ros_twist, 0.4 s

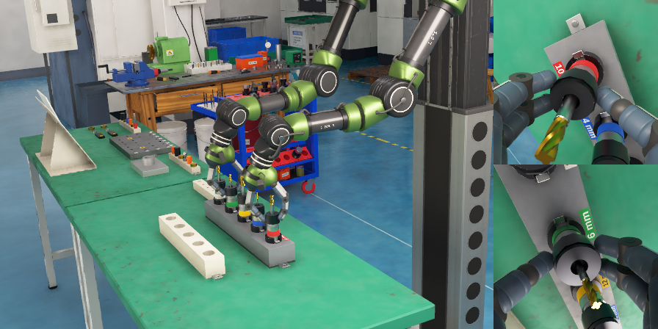R 628 -146 129, -21 5 -98, -95 23 21, 34, tips 0 -27 145, 12 24 146, -12 24 147. L 632 124 129, -18 11 -98, 83 -51 -21, 33, tips 0 25 145, 12 -25 147, -12 -25 146. Base. Camera 1397 1587 781, -41 -86 -29, -89 45 -6

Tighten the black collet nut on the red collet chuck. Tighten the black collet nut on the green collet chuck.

right_twist: {linear: {x: -0.003, y: -0.004, z: -0.001}, angular: {x: 0.00, y: 0.00, z: -2.14}}
right_gripper: {position: 0.018}
right_thumb: {thumb_x: 0.000, thumb_y: 0.011, thumb_z: -0.005}
right_index: {index_x: 0.000, index_y: -0.010, index_z: -0.002}
right_middle: {middle_x: 0.000, middle_y: -0.010, middle_z: -0.004}
left_twist: {linear: {x: -0.004, y: -0.001, z: -0.001}, angular: {x: 0.00, y: 0.00, z: -2.15}}
left_gripper: {position: 0.017}
left_thumb: {thumb_x: 0.000, thumb_y: -0.010, thumb_z: -0.004}
left_index: {index_x: 0.000, index_y: 0.005, index_z: -0.003}
left_middle: {middle_x: 0.000, middle_y: 0.008, middle_z: -0.003}
cmd_vel: {linear: {x: 0.000, y: 0.000}, angular: {z: 0.000}}
